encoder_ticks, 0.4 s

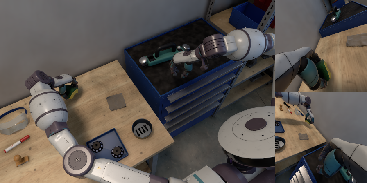R joints 147 49 -79 123 -91 79 -132, 620 -63 219, 1 0 -100, 87 50 1, 20, tips 22 38 153, 30 78 154, 6 78 154. L joints 133 48 -89 47 120 -78 -58, 925 475 71, 0 0 -100, -55 83 0, 53, tips 21 -20 153, 30 -93 154, 6 -95 154. Torso joints 282. Camera 121 438 1032, 51 -26 -82, -49 -87 -3
3717,2605,1153,3447,1012,2946,547,20,22,38,153,30,78,154,6,78,154,3562,2594,1039,2587,3415,1162,1386,53,21,-20,153,30,-93,154,6,-95,154,282

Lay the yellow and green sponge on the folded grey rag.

3717,2605,1153,3447,1012,2946,547,20,22,38,153,30,78,154,6,77,154,3566,2592,1041,2582,3413,1156,1387,41,21,-24,154,30,-92,155,6,-92,153,282
